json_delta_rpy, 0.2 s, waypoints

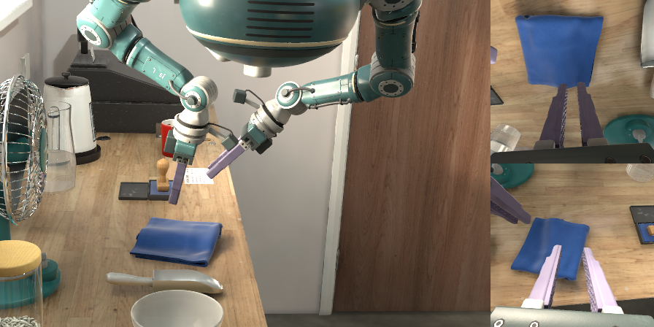R 303 57 161, 10 69 -72, 99 -14 0, 30. L 214 140 136, 21 18 -96, -97 15 -18, 14. Camera -1272 170 697, 94 -11 -31, -10 -99 5

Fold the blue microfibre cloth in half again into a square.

{"right": {"position": {"x": -6.1, "y": 0.3, "z": -4.0}, "rotation": {"roll": 0.0, "pitch": -0.5, "yaw": 0.4}}, "left": {"position": {"x": 0.9, "y": 4.8, "z": -0.5}, "rotation": {"roll": -0.1, "pitch": 0.2, "yaw": -0.1}, "grip": 0.22}}
